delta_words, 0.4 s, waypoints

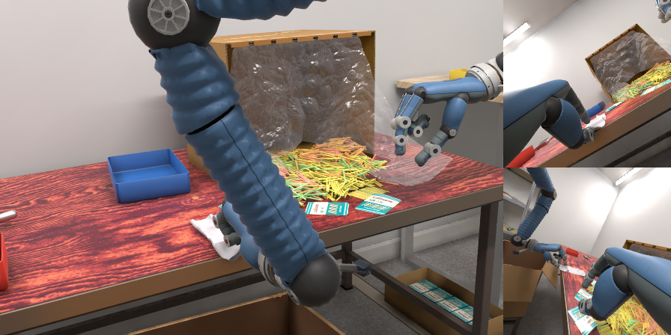R 349 327 1153, -46 87 -18, -88 -47 1, 15, tips 26 46 198, 38 103 200, 3 70 120, -19 65 106. L -38 444 962, -32 64 70, 27 77 -58, 4, tips 26 -54 198, 29 -98 200, 11 -70 120, -19 -65 107. Camera 473, -2 29 96, 100 6 0

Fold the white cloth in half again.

R away 1 open 1t500500500i500500500m500500500r500500499 L right 1 down 2 near 1 tipaway 0 close 3t500493500i501507500m500500500r500500500
